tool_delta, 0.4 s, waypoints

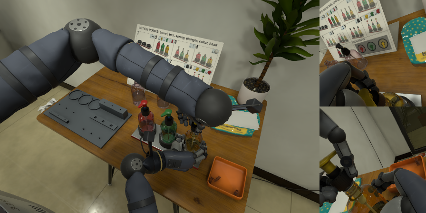R 105 521 332, 46 34 82, 87 0 -49, 53, tips 15 12 124, 24 80 125, 7 81 125, -10 43 56, -22 42 50. L 106 442 337, 2 100 0, 8 0 -100, 21, tips 16 -28 124, 22 -64 125, 5 -63 125, -13 -59 122, -28 -60 109. Base. Camera 604, -1 72 69, 100 1 0

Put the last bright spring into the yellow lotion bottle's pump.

R500500500500500500485t503535491i498481497m499480495r500500500l501499501 L499499505500498500485t503472490i499521492m500509496r500499500 B500500499
